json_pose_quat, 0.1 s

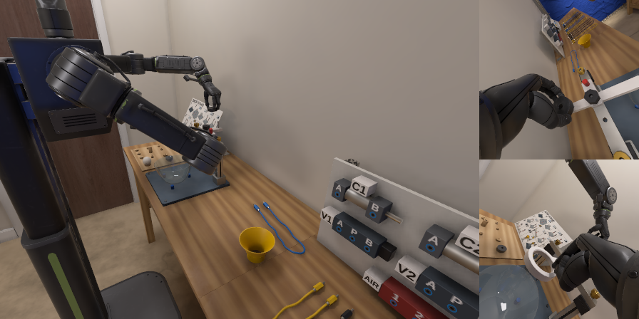R 343 122 245, 34 32 -88, 63 62 47, 0, tips 18 37 68, 14 40 105, 5 37 62, -9 34 56, -19 32 50. L 562 175 318, -1 0 -100, -24 97 0, 31, tips 13 -17 104, 20 -61 105, 5 -61 105, -8 -36 47, -18 -35 43. Base. Camera 59 -813 590, 50 75 -44, 83 -55 2
{"right": {"position": [0.343, 0.122, 0.245], "rotation": [0.095, 0.377, 0.894, 0.222], "gripper": 0.000, "thumb": [0.018, 0.037, 0.068], "index": [0.014, 0.040, 0.105], "middle": [0.005, 0.037, 0.062], "ring": [-0.009, 0.034, 0.056], "little": [-0.019, 0.032, 0.050]}, "left": {"position": [0.562, 0.175, 0.318], "rotation": [0.004, 0.121, -0.993, -0.001], "gripper": 0.031, "thumb": [0.013, -0.017, 0.104], "index": [0.020, -0.061, 0.105], "middle": [0.005, -0.061, 0.105], "ring": [-0.008, -0.036, 0.047], "little": [-0.018, -0.035, 0.043]}, "base": [0.000, 0.000, 0.000]}

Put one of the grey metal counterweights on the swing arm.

{"right": {"thumb": [0.018, 0.038, 0.067], "index": [0.014, 0.041, 0.105], "little": [-0.019, 0.032, 0.051]}, "left": {"position": [0.577, 0.148, 0.293], "rotation": [0.001, 0.122, -0.993, 0.000], "gripper": 0.016, "thumb": [0.014, -0.039, 0.098], "index": [0.019, -0.051, 0.103], "middle": [0.005, -0.050, 0.102], "little": [-0.018, -0.034, 0.044]}}
